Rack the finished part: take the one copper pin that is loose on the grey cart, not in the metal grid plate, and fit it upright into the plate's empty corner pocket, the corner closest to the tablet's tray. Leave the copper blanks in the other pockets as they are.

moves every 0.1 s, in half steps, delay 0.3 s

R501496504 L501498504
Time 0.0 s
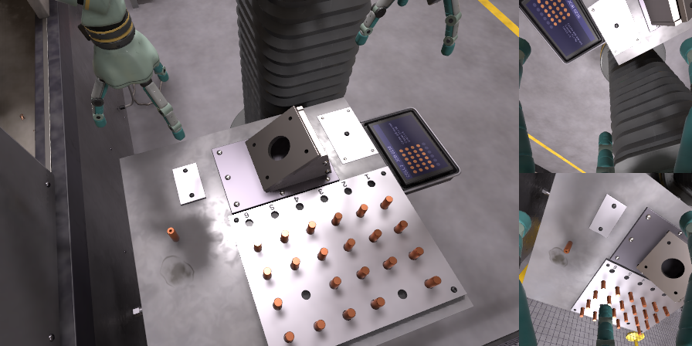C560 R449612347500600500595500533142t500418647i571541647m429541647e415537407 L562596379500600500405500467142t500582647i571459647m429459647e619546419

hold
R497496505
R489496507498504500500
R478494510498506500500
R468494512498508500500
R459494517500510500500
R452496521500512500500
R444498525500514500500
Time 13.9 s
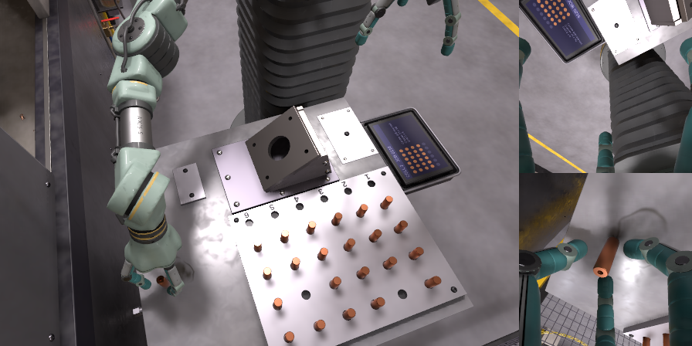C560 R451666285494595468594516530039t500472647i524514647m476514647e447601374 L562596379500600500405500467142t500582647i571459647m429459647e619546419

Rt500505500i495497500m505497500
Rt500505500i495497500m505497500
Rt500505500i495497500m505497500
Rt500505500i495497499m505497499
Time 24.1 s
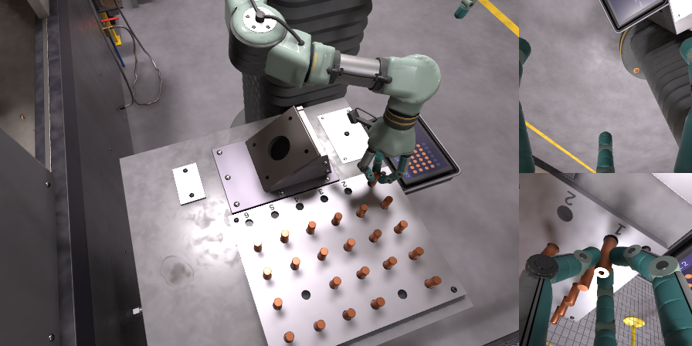C560 R563662342497597476594510531010t500486646i511506646m489506646e497594370 L610595396500600500405500467142t500582647i571459647m429459647e653548450

R497506503
R497506503
R497506503
hold
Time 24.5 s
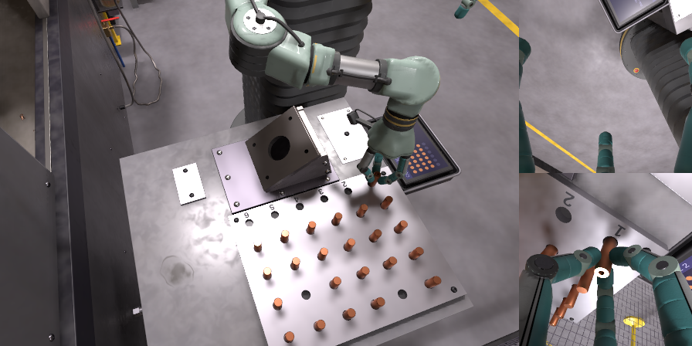C560 R563664342497597476594510531010t500486646i511506646m489506646e497595370 L610595396500600500405500467142t500582647i571459647m429459647e653548450

R496502501
R497500503
R497502503
hold
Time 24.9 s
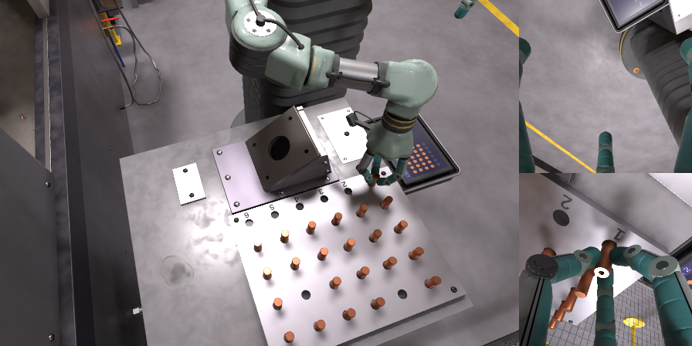C560 R563665342497597476594510531010t500486646i511506646m489506646e497596370 L610595396500600500405500467142t500582647i571459647m429459647e653548450

hold
R499500502
hold
hold
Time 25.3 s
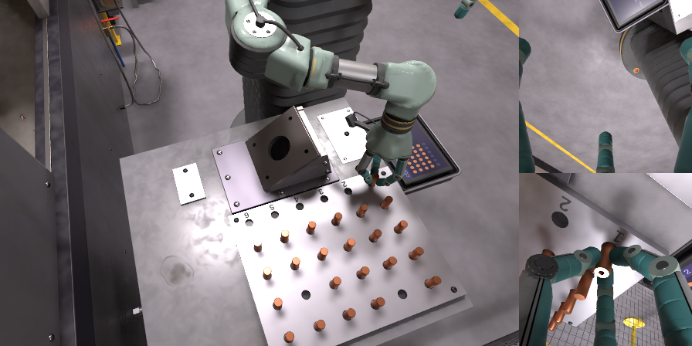C560 R563666342497597476594510531010t500486646i511506646m489506646e497597371 L610595396500600500405500467142t500582647i571459647m429459647e653548450

hold
R499502502
hold
hold
R499496502
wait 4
Rt500517490i478488485
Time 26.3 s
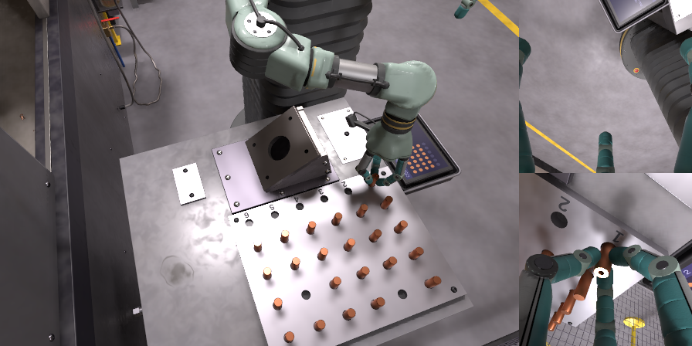C560 R563666342497597476594510531010t500486646i511506646m489506646e497597371 L610595396500600500405500467142t500582647i571459647m429459647e653548450

R496498501t500509496i488494494m513492493
Rt500500501i499500500m501500500
Rt500498500i501501500m499501500
Rt500497499i502501499m498501499
Rt500497499i503502499m497501499
Rt500492500i508504500m492504500
Rt500491500i511506500m490506500
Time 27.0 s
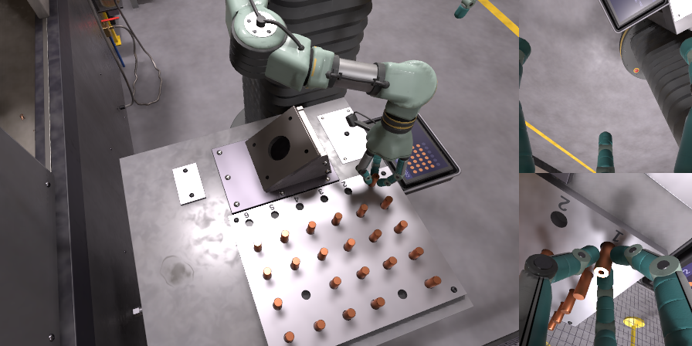C560 R563666342497597476594510531013t500484647i512507647m487507647e497597371 L610595396500600500405500467142t500582647i571459647m429459647e653548450

Rt500493501i508505501
Rm496503500
hold
R499494502t500497500i503501500m498502500
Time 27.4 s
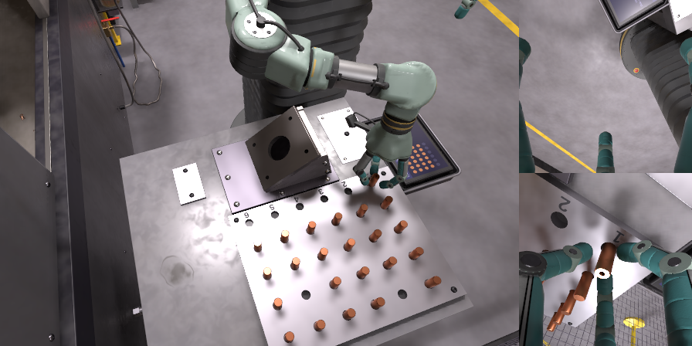C560 R563666342497597476594510531028t500477646i519511646m481510646e497597371 L610595396500600500405500467142t500582647i571459647m429459647e653548450

R497490503
R497480503t500495500i504502500m496502500
R496470501
R498458500t500496500i504503500m496502500
R498448500t500497500i503502500
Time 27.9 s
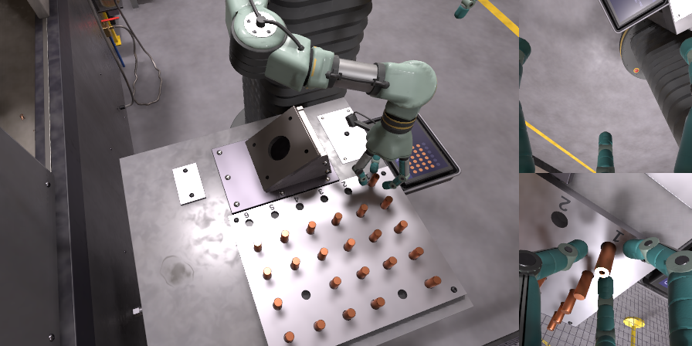C560 R563665342497597476594510531041t500471647i525514647m475514646e497596371 L610595396500600500405500467142t500582647i571459647m429459647e653548450

R497440503t500496500i504502500m496503500
R495434505m497502500
R494430510t500496500i504502500m496502500
R493426514t500497500
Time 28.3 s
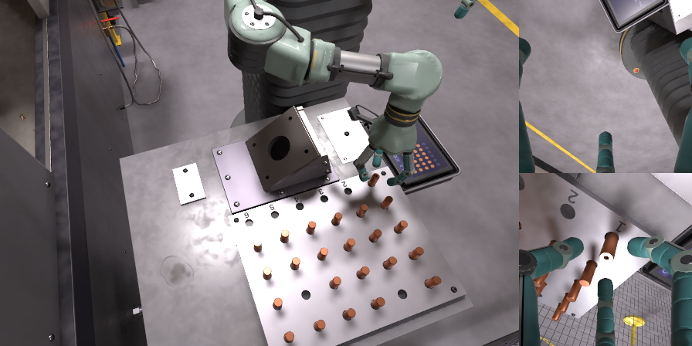C560 R563659342497597476594510531050t500467647i529517647m471516646e496593370 L610595396500600500405500467142t500582647i571459647m429459647e653548450

R492426518t500495500i504503500m496502500
R493426520t500497500
R491430523t500496500i504502500m496503500
R489436523t500497500m497502500
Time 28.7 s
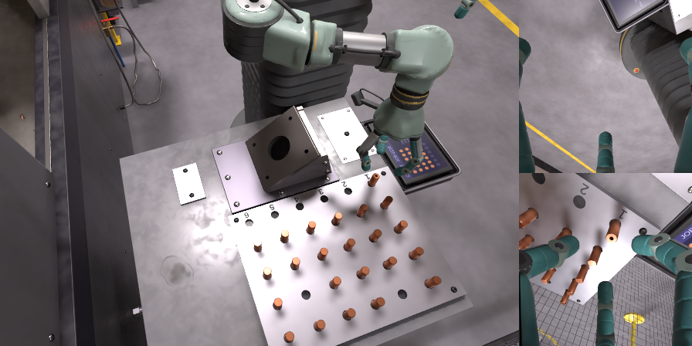C560 R563648343497597476594510531059t500462647i533519647m467519646e495586369 L610595396500600500405500467142t500582647i571459647m429459647e653548450

R489444523t500495500i504502500m496503500
R489450523
R491460521t500496500i504503500m496502500
R492470517t500497500i503502500
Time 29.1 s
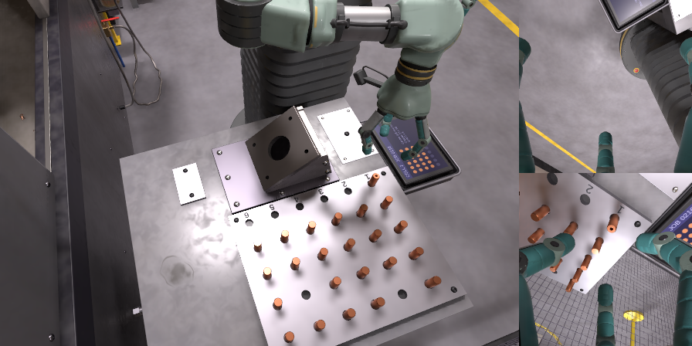C560 R562638346497597476594510531068t500458647i537521647m464521646e493578368 L610595396500600500405500467142t500582647i571459647m429459647e653548450

R495480512
hold
hold
hold
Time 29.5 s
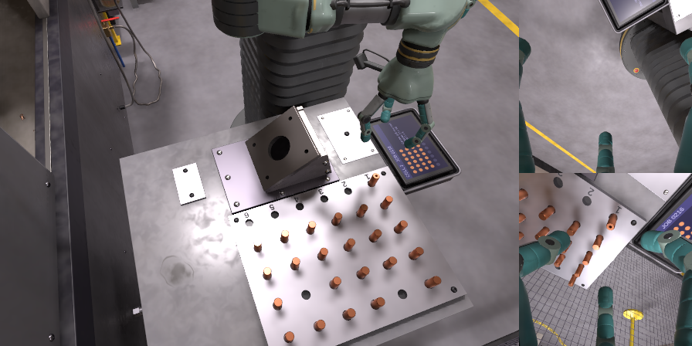C560 R561632349497597476594510531076t500454647i540523647m460523646e492574368 L610595396500600500405500467142t500582647i571459647m429459647e653548450

hold
hold
hold
hold
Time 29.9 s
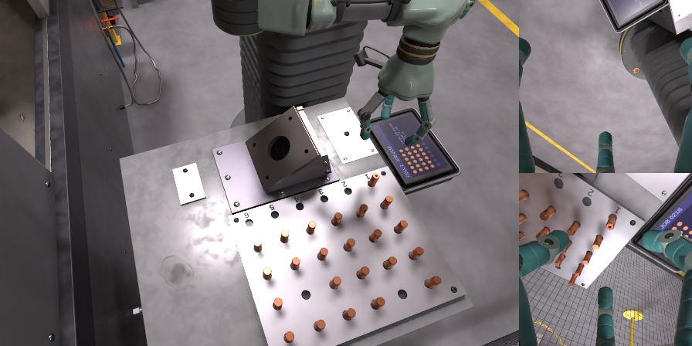C560 R561631350497597476594510531078t500453647i541523647m460523646e492573368 L610595396500600500405500467142t500582647i571459647m429459647e653548450

hold
hold
hold
hold
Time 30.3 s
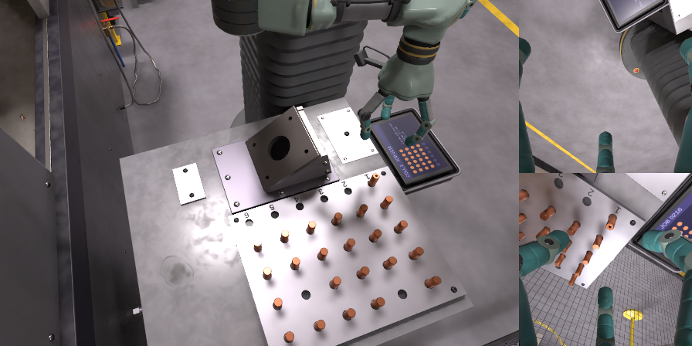C560 R561631350497597476594510531078t500453647i541523647m459523646e492573368 L610595396500600500405500467142t500582647i571459647m429459647e653548450

hold
hold
hold
hold
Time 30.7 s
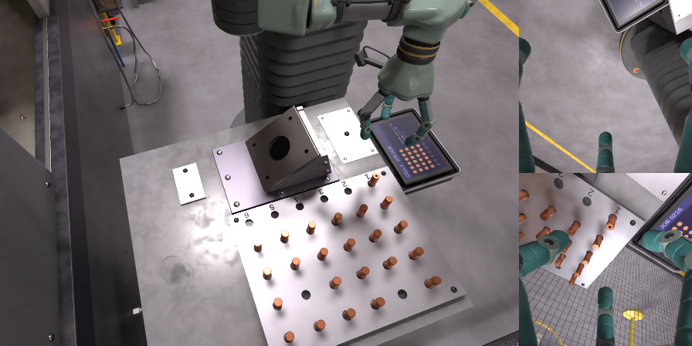C560 R561631350497597476594510531078t500453647i541523647m459523646e492573368 L610595396500600500405500467142t500582647i571459647m429459647e653548450

done
